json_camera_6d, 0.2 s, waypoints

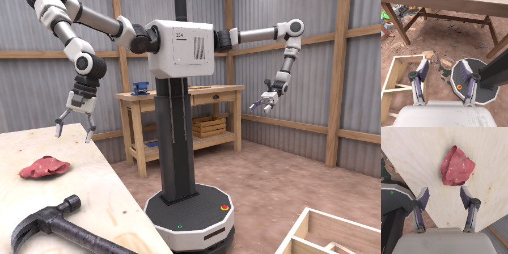R -355 29 694, -29 95 10, -90 -23 -36, 70. L 342 -87 1146, -66 58 -47, -65 -13 75, 70. Camera 1035, -6 -97 -22
{"right": {"position": [-0.355, 0.029, 0.694], "rotation": [0.322, 0.189, -0.927, -0.903, -0.234, -0.361], "gripper": 0.070}, "left": {"position": [0.342, -0.087, 1.146], "rotation": [-0.375, -0.803, -0.463, -0.650, -0.129, 0.749], "gripper": 0.070}}

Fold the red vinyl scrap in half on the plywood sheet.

{"right": {"position": [-0.361, 0.004, 0.696], "rotation": [0.322, 0.189, -0.928, -0.919, -0.175, -0.355], "gripper": 0.090}, "left": {"position": [0.342, -0.087, 1.146], "rotation": [-0.376, -0.802, -0.464, -0.650, -0.129, 0.749], "gripper": 0.070}}
